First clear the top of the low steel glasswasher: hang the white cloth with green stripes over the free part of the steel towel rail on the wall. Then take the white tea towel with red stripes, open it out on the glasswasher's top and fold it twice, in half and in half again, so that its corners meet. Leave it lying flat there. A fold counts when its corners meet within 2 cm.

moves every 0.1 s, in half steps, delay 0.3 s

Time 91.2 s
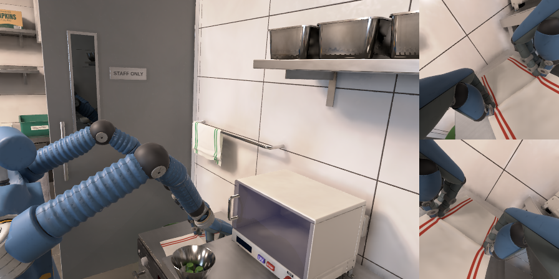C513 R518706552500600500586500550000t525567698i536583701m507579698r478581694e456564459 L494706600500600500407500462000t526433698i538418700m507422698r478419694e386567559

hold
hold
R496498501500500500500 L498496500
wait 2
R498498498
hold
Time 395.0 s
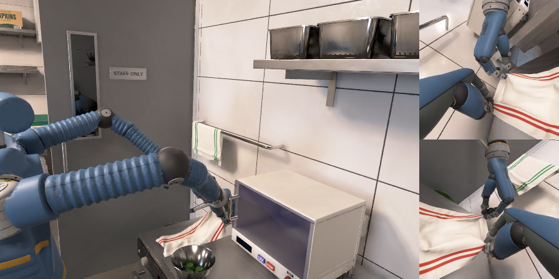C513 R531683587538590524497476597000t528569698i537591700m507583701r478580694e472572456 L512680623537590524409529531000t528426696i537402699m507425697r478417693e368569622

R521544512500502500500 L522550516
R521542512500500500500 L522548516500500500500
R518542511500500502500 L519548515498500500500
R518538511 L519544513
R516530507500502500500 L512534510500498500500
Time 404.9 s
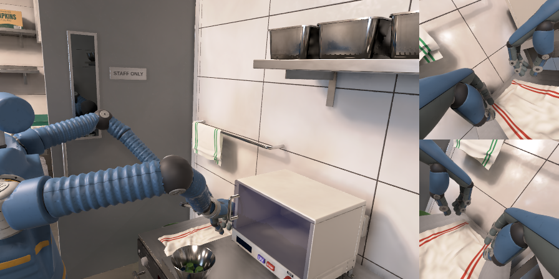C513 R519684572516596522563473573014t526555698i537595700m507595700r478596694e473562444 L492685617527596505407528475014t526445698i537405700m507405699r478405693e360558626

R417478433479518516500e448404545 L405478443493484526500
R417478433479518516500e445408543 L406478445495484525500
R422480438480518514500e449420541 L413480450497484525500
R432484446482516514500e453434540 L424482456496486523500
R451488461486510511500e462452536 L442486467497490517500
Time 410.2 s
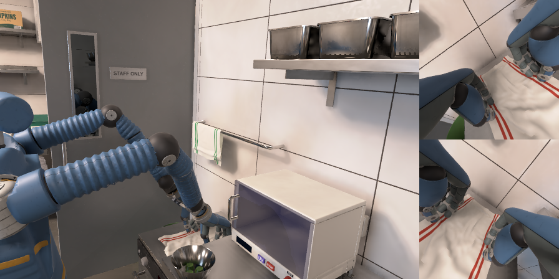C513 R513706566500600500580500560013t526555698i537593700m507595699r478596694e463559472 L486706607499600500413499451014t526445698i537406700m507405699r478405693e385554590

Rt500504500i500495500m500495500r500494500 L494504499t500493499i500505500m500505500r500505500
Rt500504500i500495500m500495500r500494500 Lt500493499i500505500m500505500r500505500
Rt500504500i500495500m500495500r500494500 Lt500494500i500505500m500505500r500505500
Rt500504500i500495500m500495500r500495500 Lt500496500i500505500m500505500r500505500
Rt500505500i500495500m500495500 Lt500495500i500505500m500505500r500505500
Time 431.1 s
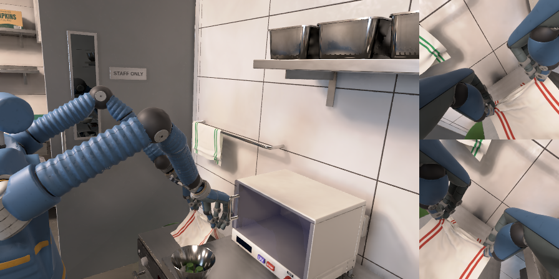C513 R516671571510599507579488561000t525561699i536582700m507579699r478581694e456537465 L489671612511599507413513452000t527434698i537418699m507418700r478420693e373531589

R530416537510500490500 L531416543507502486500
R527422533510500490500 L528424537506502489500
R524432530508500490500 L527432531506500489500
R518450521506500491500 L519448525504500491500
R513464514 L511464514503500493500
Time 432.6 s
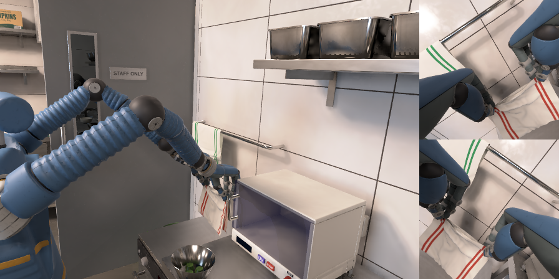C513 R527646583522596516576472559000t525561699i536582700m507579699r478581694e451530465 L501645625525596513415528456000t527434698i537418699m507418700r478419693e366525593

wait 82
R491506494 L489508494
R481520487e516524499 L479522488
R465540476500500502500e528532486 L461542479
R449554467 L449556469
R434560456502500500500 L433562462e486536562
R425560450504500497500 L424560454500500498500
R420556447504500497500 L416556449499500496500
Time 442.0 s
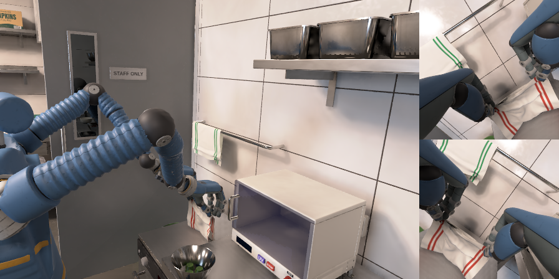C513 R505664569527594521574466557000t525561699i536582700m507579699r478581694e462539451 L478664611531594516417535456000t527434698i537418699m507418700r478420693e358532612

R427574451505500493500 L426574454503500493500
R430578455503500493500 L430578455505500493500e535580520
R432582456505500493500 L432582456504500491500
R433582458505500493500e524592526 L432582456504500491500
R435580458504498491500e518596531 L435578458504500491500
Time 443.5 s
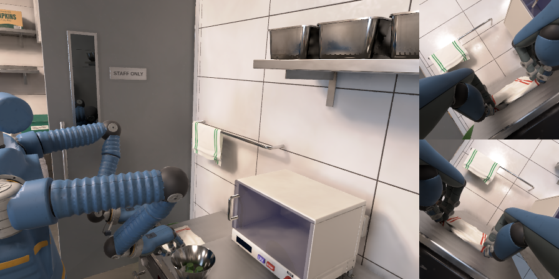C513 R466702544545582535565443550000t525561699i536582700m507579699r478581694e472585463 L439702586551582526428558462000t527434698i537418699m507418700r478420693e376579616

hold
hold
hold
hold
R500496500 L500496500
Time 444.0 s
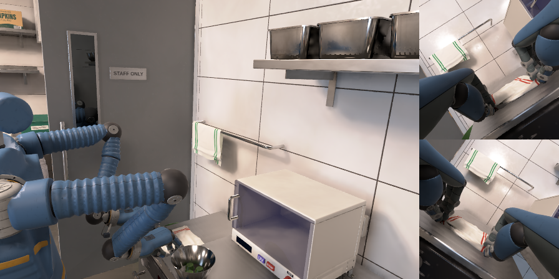C513 R466703544545582535565443550000t525561699i536582700m507579699r478581694e472586463 L439703585551582527427557462000t527434698i537418699m507418700r478420693e376580615

hold
hold
hold
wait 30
Rt505536486
hold
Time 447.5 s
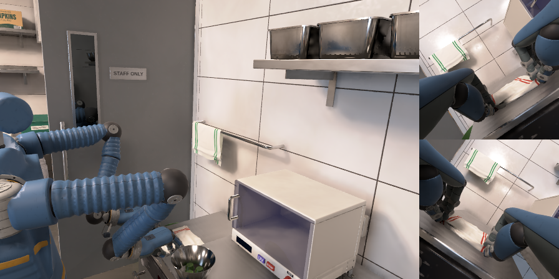C513 R466703544545582535565443550000t525562699i536583701m507580700r478581694e472585463 L439703585550582527427557462000t527434698i537418699m507418700r478420693e376579615

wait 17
R495498497 L495498497
R491498494 L491498494
R484500491e502512498 L485498489
R481498487502500498500e502518498 L481498487
R482498489 L481500487
R486500491 L486500491
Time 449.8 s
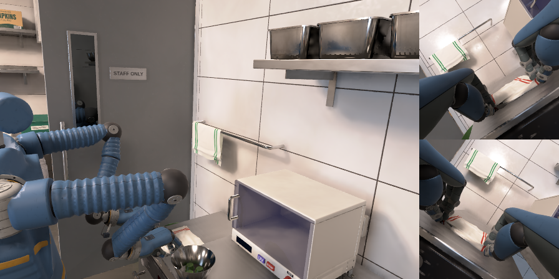C513 R465703543545582535565443550000t525563699i536584701m507580700r478581694e472586463 L438703585551582527427557462000t527434698i537418699m507418700r478420693e376580615

R491500496 L491498494
hold
L498498498500502500500
hold
hold
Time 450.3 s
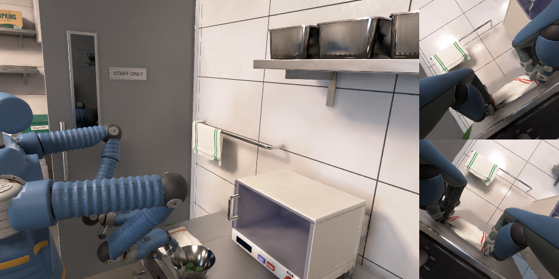C513 R462703541546582536565442550000t525563699i536584701m507580700r478581694e472589463 L435703583551582527428557462000t527434698i537418699m507418700r478420693e377581615

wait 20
Rt505534487i500479492m501492496r500501500 Lt503472489i499515494m501510495r500499500
Rt503520492i501493497m500501498r500507500 Lt502486494i500504498m500501497r499493501
Rt502498498i500504498m500514500r500515500 Lt500507499i500487501m500487499r500484501
Rt501485499i500516499m500514500r500521501 Lt500518501i500482502m500481501r500479501
Rt501482500i500518499m500517500r500515500 Lt500521502i500487501m501483500r500486500
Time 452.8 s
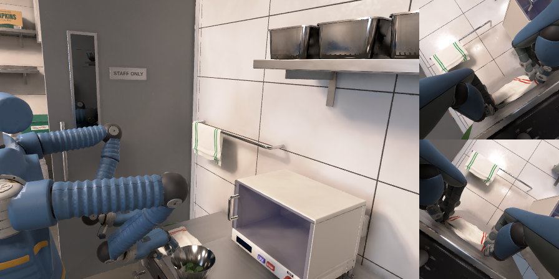C513 R462703541546582535565442550000t526563699i537584701m507581700r478581694e472589463 L436703583551582526427557462000t527434698i537417699m507418700r478419693e377581615

Ri500514500m500510500 Lt500513501i500492499
R498498498t500490501i500504500 L498498498t500508501i500497499
Rt500492501 Lt500507501
Rt499491502 Lt500507501
R498500498 L496500499t500508501m499501500
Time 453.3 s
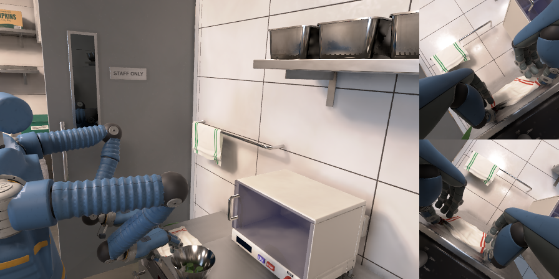C513 R462703541546581536564442550024t527552697i537603700m507601699r478603694e472588463 L436703583551582526427557462023t527448697i537400700m508398699r478398694e377581615

R495498497t499491502 L496498499
R495498497t499491502 L496496499t499508502
R495496497 L496496499
R495496497498500500500 L495496497t499507502
R493494495498500502500t500493502 L491494498
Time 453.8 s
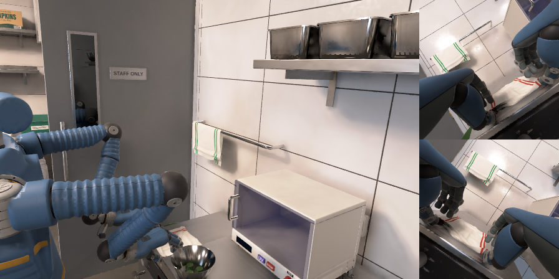C513 R462702541546581536565442550027t526549697i537602700m507602699r478603694e472588463 L436702583551582526427557462027t527452697i537399700m507398699r478398694e376580615

R488492492496500503500 L486492493500500502500
R484486489495500505500 L482486491499500504500
R481476485493498507500t500497501 L480474490496502509500t500502501e484464511
R487460486490494512500t500493500i500506500m500506500r500506500 L485460495494504513500t500505500i500494500m500494501r500494500e470432522
R502440491487490515500t500494499i500511500m500511500r500511500 L495440503492510520500t501506499i500489500m500489501r500489500e447388529
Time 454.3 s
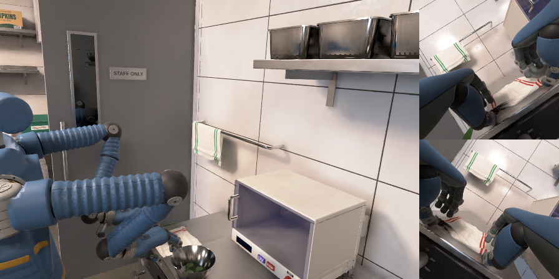C513 R460701540544583534566445551034t526542699i537602700m507602699r478603694e472586463 L433701582550583526426556462033t526458699i537399700m507398699r478398694e376579615

R521426504483484518500t500496498 L512426518491514524500i500490500
R544420514480482520500t500499499 L531418535489518527500t500502499
R564424526478480523500 L547424550487520529500e387352535
R585436536478482523500 L565438562487520529500e397384527
R599454546480484522500 L582454571487518527500
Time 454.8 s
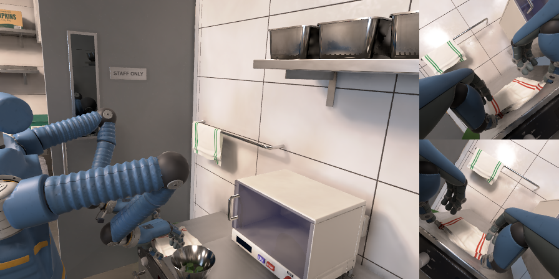C513 R462690539532591528566458562050t526536698i537613700m507612699r478614694e471562451 L434690584538591518416542465050t526463698i537388700m507388700r478387694e365554620

R611472553482486520500 L595472579489514525500
R616484559483490518500e467454539 L602484582493510524500
R609490556484492513500e469470567 L595490577494508520500
R591490549488494511500 L582490563497506515500
R566490536493496504500 L558490548500504508500
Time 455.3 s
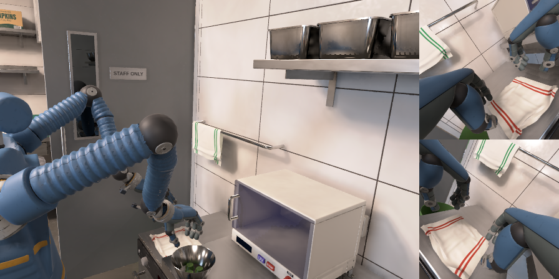C513 R483683549511599513563483576050t526536698i537613700m507613699r478614694e463537445 L451683599516599504405517475050t526463698i537387700m507387700r478387694e352533618

R544490524496498499500 L539490531503502504500
R520494510499500496500 L519494515
hold
hold
L498496500
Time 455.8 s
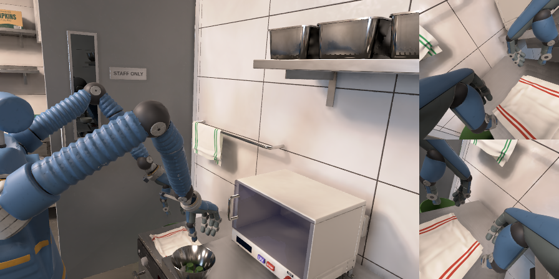C513 R497682557502600505560495580050t526536698i537613700m507613699r478614694e456532459 L464682609505600501402505479050t526463698i537387700m507387700r478387694e360530608

hold
L498498500
hold
hold
L498498500
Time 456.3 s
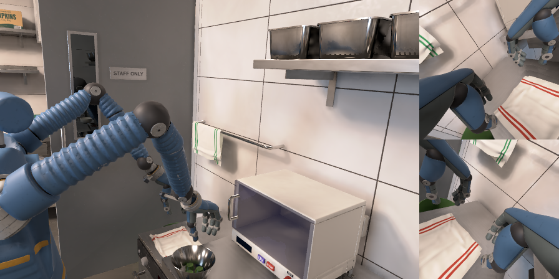C513 R498682557504600506560493579050t526536698i537613700m507613699r478614694e456533458 L464682609507600502403507478050t526463698i537387700m507387700r478387694e360531609

hold
hold
L498498498
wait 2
R502500508 L506500499500500498500
R508504519504502497500 L516504501499498496500
R516514542507504495500 L540514504500496492500
R527522564510506490500 L560524506504494487500
R535530583514508487500 L581528508505492483500
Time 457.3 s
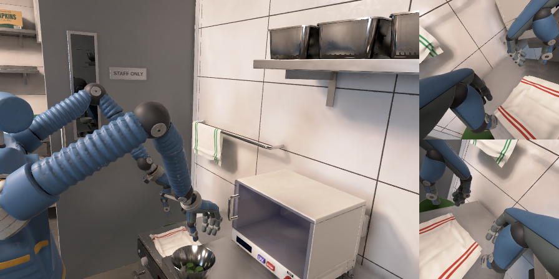C513 R498682557504600506560493579050t526536698i537613700m507613699r478614694e457534459 L465682609508600502403508478050t526463698i537387700m507387700r478387694e360532609

R539534594516510487500 L589532509504490481500
R536536589516510487500e531608541 L586534509504492481500e541602520
R530540578516508489500e527608535 L573540506504494481500e535604522
R521544553512506489500e527602523 L550546504503494485500e527598523
R512550530e524592516 L527550501502496489500
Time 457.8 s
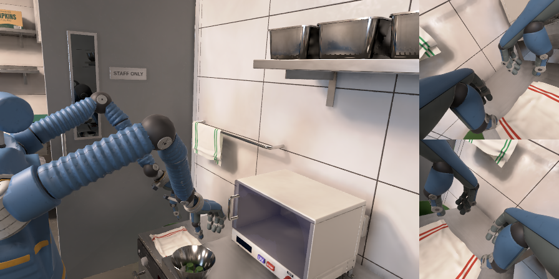C513 R506689574512598513564483575050t526536698i537613700m507613699r478614694e461549468 L482689611517598505405517473050t526463698i537387700m507387700r478387694e369547611

R504544511e522578506 L510544498
R500536502505500497500e516562501 L502534498
R500520498 L500520498501500496500
hold
hold
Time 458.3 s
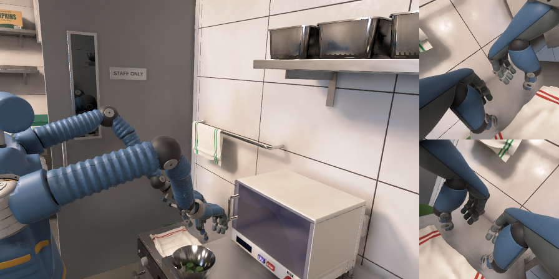C513 R510700584517597517565476572050t526536698i537613700m507613699r478614694e465564471 L491700612523597507408524471050t526463698i537387700m507387700r478387694e373561614

hold
R498498498
hold
R498500498 L498500500
R498504498 L496504501
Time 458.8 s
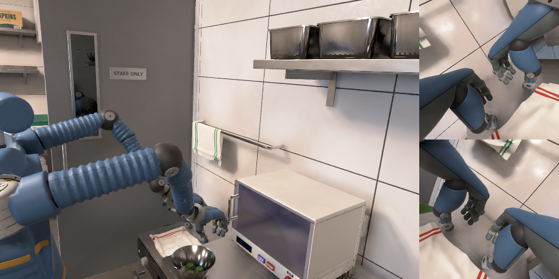C513 R510702584518597519565474571050t526536698i537613700m507613699r478614694e466567471 L491702612525597508408526471050t526463698i537387700m507387700r478387694e373563615

R498510498 L496510501
R498512500 L496512501
R498508500 L498510500
Rt501500500 L498506500
R500504498 L500504500
R500500498 L500500500t500502501
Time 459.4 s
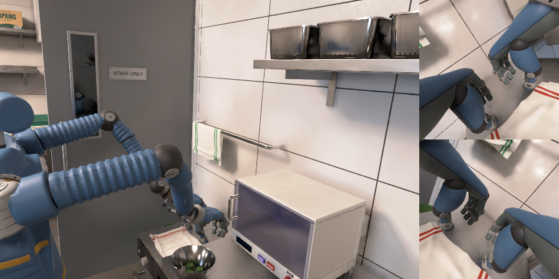C513 R510703584517597519565474571050t526537698i537613700m507613699r478614694e466568471 L491703612524597507408525471049t526462698i537387700m507387700r478387694e373564615

R498500500502500500500 L498500498
R498500500
hold
hold
hold
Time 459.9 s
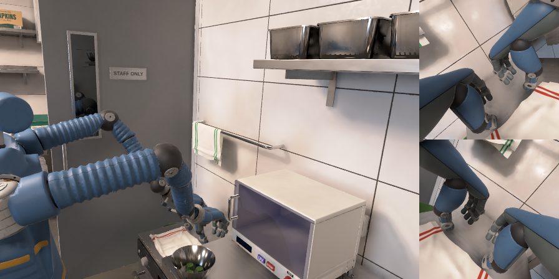C513 R510703584517597519565475571049t526537698i537613700m507613699r478614694e466567471 L491703612524597507408525470049t527463698i537387700m507387700r478387694e373564615

R495500497t501499501 L495500495
R491498494t502499501 L491500494502500498500t499502500
R486498491502500498500 L487500488
R483498487t501497500 L483500485502500498500
R485500485 L484500483t500503500
R486500482 L484500483t500503500
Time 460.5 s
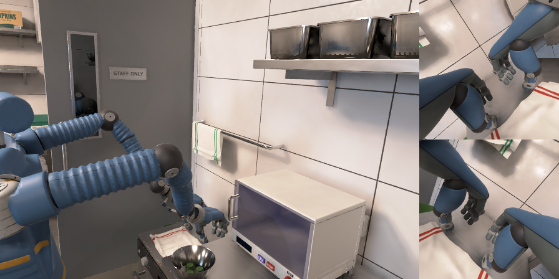C513 R510703584517597519565474571048t527538698i537613700m507613699r478614694e466567470 L491703612525597508408526471048t526462698i537387700m507387700r478387694e373564615

R488500482 L488500482
R488500482 L488500482
R491500485 L489500484t501503500
R491500487t499497500 L491502487
L494502491
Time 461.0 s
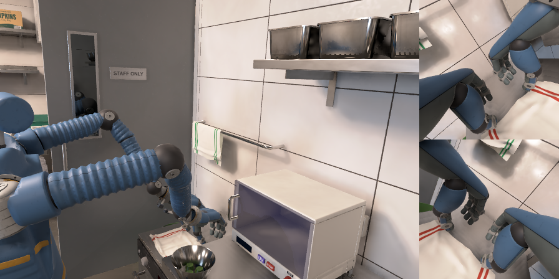C513 R507703581518596520565473571049t527537698i537613700m507613699r478614694e467567467 L488703609526596508408527471050t526463698i537387700m507387700r478387694e372563615

Rt499497501
hold
L495500497t501502501
Rt499497500
R498500498t498497500 L497500496500502500500
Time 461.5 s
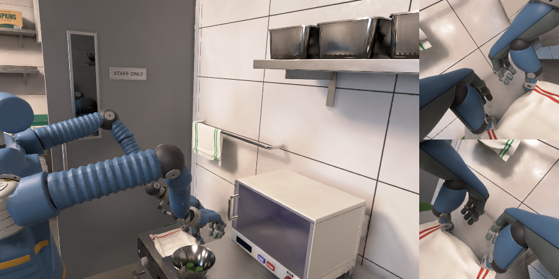C513 R506703579518596520565473571050t527537698i537613700m507613699r478614694e467566467 L487703607525596508408527471050t526463697i537387700m507387700r478387694e372562615

R497490496500494498500 L497500495500506500500
R497478496500488498500 L499500494500514500500t501503501
R499458494500478500500 L498500492500524500500
R493444493500472500500t500501500 L500498490500532500500
R481442485500466500500t501502500 L498498488498538500500
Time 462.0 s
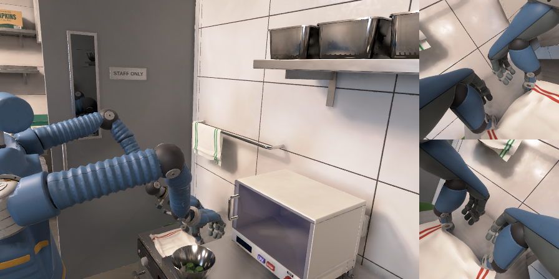C513 R506701579518596520562473574052t526535698i537613700m507613699r478614694e468565465 L487703607525596507407526476050t526463698i537387700m507387700r478387694e371563616

R462454481500460500500 L497498486498540498500
R447468478500458502500 L496498489498540498500
R436480476500456502500 L496498489497540496500
R430484477500458502500 L496500491498540498500
R428486476500456502500 L494500491497540496500t500501500
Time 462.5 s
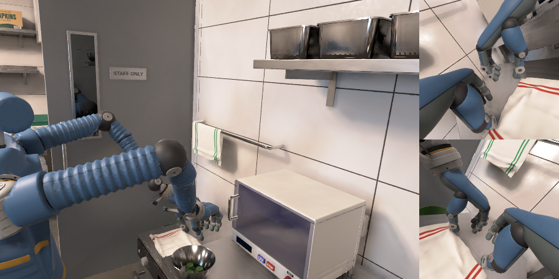C513 R498691576512596524537474589051t526536698i537613700m507613699r478614694e471560452 L488703604525597500403525505051t527464699i537387700m507387700r478387694e364569626

R427488482501456504500 L494498491497540496500
R426494488499456504500 L492498491497542496500
R425498494499456504500 L493498493497542496500t500501500
R423500501500456502500 L492498491497542496500
R421502503500456502500 L492498491497542496500
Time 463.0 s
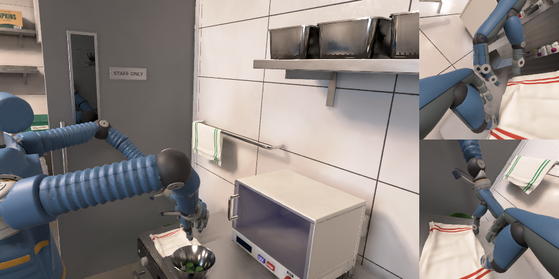C513 R483689572504597526508474596050t526536698i537613700m507612699r478614694e475565438 L487703601523597492409524533051t527464698i537387700m507387700r478387694e355584637

R422502505501458504500 L492498491498542498500t499501500
R422502509501458504500 L491500487498540498500
R427504514500464502500e504552530 L494500489500534498500t499500500
R432508528500472502500e499542547 L494500491500526498500
R439512541500482502500e496538560 L495498493500516500500
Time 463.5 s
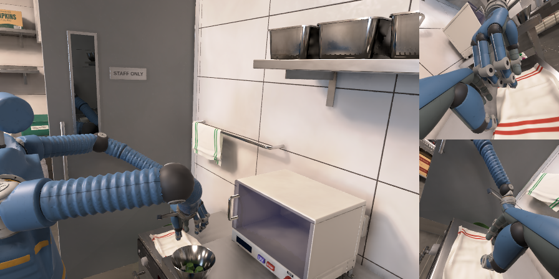C513 R466690573495597525475475593050t526536698i537613700m507613699r478614694e477574436 L485703599520597484426525562050t527464698i537387700m507387700r478387694e353602637

R443518552e493534565 L497498495500508500500
R446520558
R449520561
R449520561 Lt499500500
R453520560
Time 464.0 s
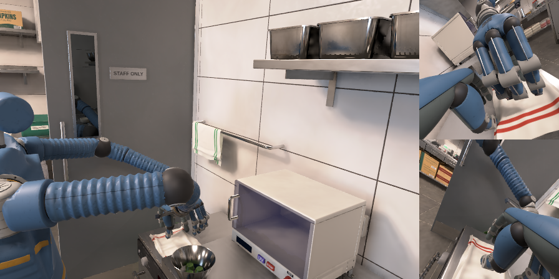C513 R452694583490597523462475589050t526536698i537613700m507613699r478614694e475579448 L485703598518597481435526571050t526463698i537387700m507387700r478387694e356605635

R456516554
R465512542
R475506527
R488502513 Lt500501500
L499498496
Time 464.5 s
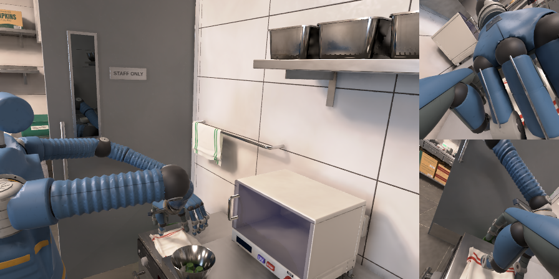C513 R442699596490597523462475589050t526536698i537613700m507613699r478614694e472582463 L485703598518597481435526571049t526463698i537387700m507387700r478387694e356605635

hold
Lt500501500
hold
hold
hold
